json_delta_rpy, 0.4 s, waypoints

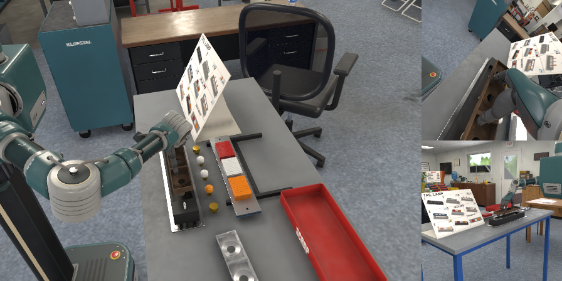R 486 -37 98, 0 0 -100, -13 99 0, 96, tips 16 -10 124, 21 105 125, 4 103 125, -13 103 122, -28 99 105. Base. Camera 569 -887 828, 4 78 -62, 99 -9 -5

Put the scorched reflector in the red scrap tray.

{"arm": {"position": {"x": 83.1, "y": -2.7, "z": 21.5}, "rotation": {"roll": 0.1, "pitch": 0.1, "yaw": 2.0}, "grip": 0.87, "thumb": {"thumb_x": -1.0, "thumb_y": 39.0, "thumb_z": 3.0}, "index": {"index_x": -0.4, "index_y": -23.6, "index_z": 4.5}, "middle": {"middle_x": 0.2, "middle_y": -10.7, "middle_z": 0.9}, "ring": {"ring_x": 0.2, "ring_y": -6.6, "ring_z": 1.3}, "little": {"little_x": 0.1, "little_y": -0.1, "little_z": 0.1}}, "base": {"forward": -0.1, "left": 0.0, "turn_left": 0.0}}
